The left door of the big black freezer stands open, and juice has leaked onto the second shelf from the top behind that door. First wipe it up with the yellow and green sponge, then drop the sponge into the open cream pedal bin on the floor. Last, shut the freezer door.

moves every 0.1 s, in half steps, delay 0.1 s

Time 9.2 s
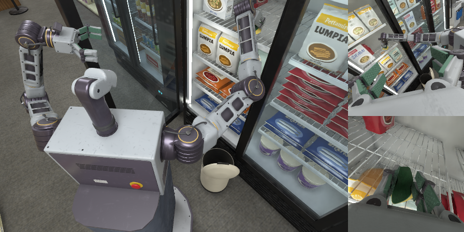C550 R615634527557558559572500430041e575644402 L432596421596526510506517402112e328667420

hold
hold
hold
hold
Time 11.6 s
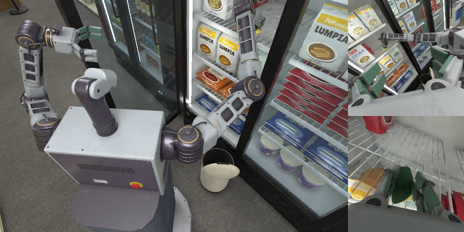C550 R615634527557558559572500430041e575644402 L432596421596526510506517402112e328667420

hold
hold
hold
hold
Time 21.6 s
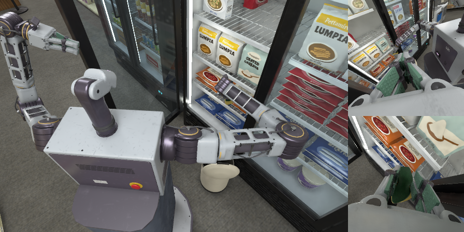C550 R581715470535575556592483465036e599652347 L401601429591540490491497400000e322672413

R492606469490490503500 L415528554493496498500e467512453
R492604471493490504500 L422528564496490493500e468516451
R492604471493490504500 L424530572501484487500
R494604469491490505500 L430530577504480484500
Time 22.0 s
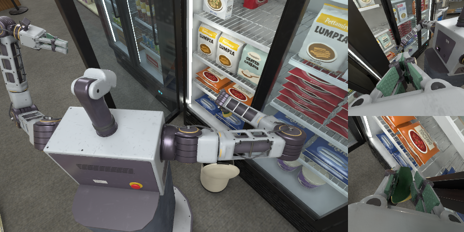C550 R579737464529579553595484473036e599655346 L383608441593537493495492400000e317676405

R494604471491490505500e496520518 L433532582504478484500
R494604471493490504500e496520522 L435532582504478482500
R492604471493490504500 L443532580504480484500
R494606469491490505500 L457532578503484487500
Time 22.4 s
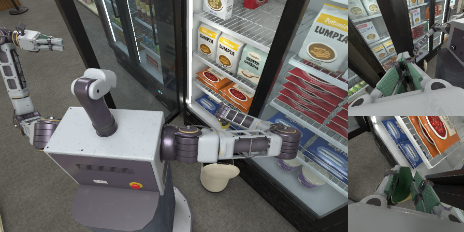C550 R578760458523583550597485481036e598659349 L369615459597524507509494401000e318684401

R494604469491490505500 L483530575504490493500
R494604471493490504500 L508532575503498497500
R494604471493490504500 L538532571503504503500
R496604470493490504500 L561534566502510506500
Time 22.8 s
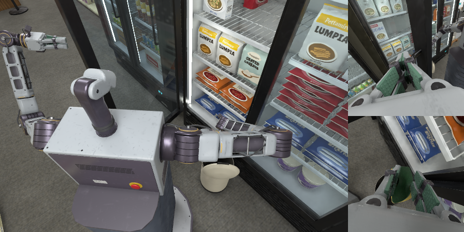C550 R576783452517587546599487489036e596666354 L367622475597519512513495401000e321687403

R496604470493490504500e480544532 L577534562503512510500e542490555
R494604469491490505500 L583532561503514512500
R492604471491490505500 L585532562503516512500
R494604469493492504500 L585532562503516512500
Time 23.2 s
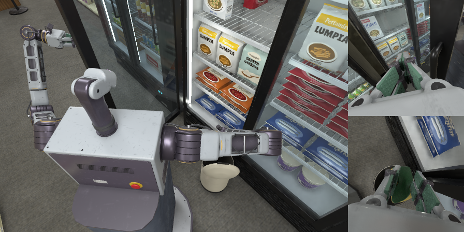C550 R575806446510590542599490497036e592676360 L383629488597526502503498400000e329684413

R494602471493492504500 L584532558503516512500
R494598471493490504500e460554538 L579530555503514512500
R493584475494492502500e458548538 L569524548503512510500
R494568479494494502500e461540533 L556518539504510507500
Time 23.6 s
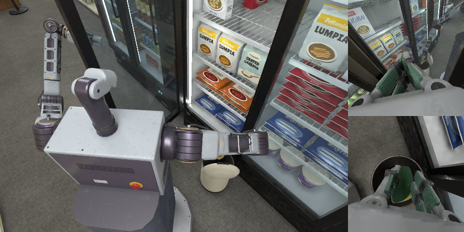C550 R574828440504593537600493505036e585688366 L400637501594534491490499400000e340679425

R495548483496496501500 L540512525503506505500
R499530488498496501500 L525508514501504504500
R498512492 L512500505
hold
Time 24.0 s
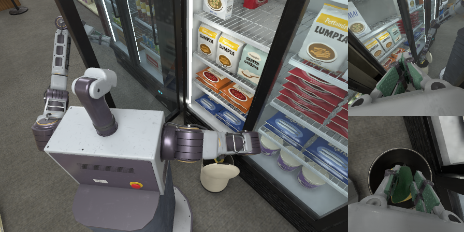C550 R574838438502594535600494508036e579695371 L408640506592537486485499401000e347675430

hold
hold
L499498498
hold
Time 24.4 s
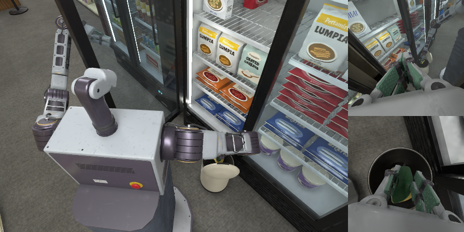C550 R573838438502594535600494508036e579695371 L408640506592537486485500401000e347674431

R500498500 L499496496
hold
hold
hold
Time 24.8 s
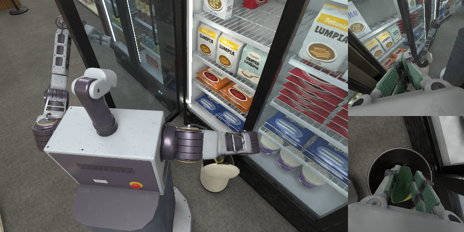C550 R574839438503594535600494508036e578695371 L408639506592537486486500401000e347674430

hold
hold
hold
hold
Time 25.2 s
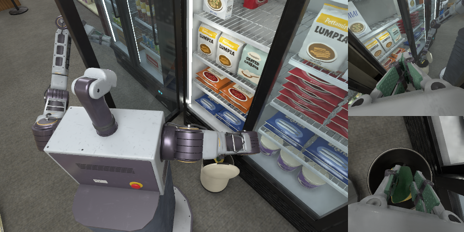C550 R574839438503594535600494508036e578695371 L408639506592537486486500401000e347674430

hold
hold
R499496498500500500540
R499496498500500500540
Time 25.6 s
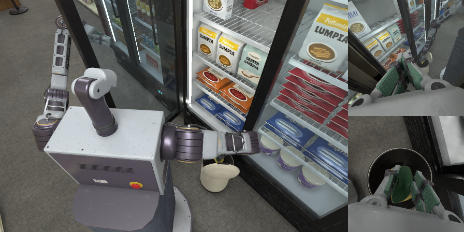C550 R574839438503594535600494508036e578695371 L408639506592537486486500401000e347674430

R498496499500500500540
R497496497500500500529
hold
hold
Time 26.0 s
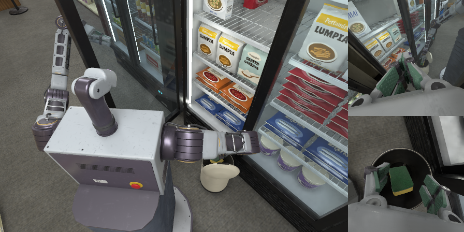C550 R573838438502594535600494508084e578695371 L408639506592537486485500401000e347674430

R499498498
hold
hold
hold
